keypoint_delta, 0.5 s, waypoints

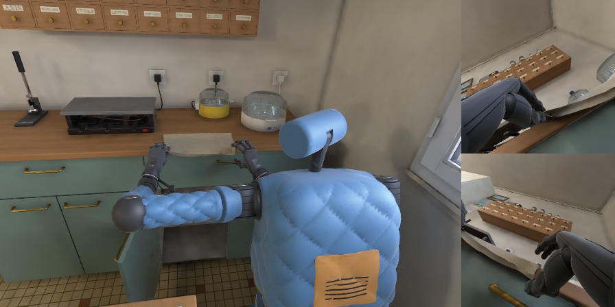R 52 594 999, -59 18 79, -10 -98 14, 59, tips 17 9 123, 27 84 125, 6 84 124, -16 84 121. L -243 571 963, 10 20 97, -2 98 -20, 0, tips 16 -38 125, 24 -51 125, 6 -50 125, -13 -47 121. Camera 1462, 2 51 86, 100 -5 0

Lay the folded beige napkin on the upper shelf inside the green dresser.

R478495533499494501499503499t500500500i500501500m500500500r500500500 L500500500t503480493i499512495m500505498r500500500
